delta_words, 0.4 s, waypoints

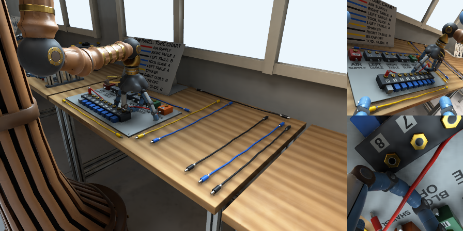R -179 475 1014, -1 100 -1, 58 2 81, 0, tips 0 -6 161, 124 0 173, 0 7 163, -126 0 172. L -665 261 1171, 98 -2 19, 5 -95 -32, 195, tips 0 110 179, 110 0 179, 0 -109 179, -109 0 179. Camera 505, 0 44 90, 100 0 0

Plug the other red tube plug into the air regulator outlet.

R right 6 up 9 near 2 tipaway 1 tipright 1t500502499i498500501m499495497r504500502 L away 1 tipaway 0t500501500i500500500m500500500r499500500
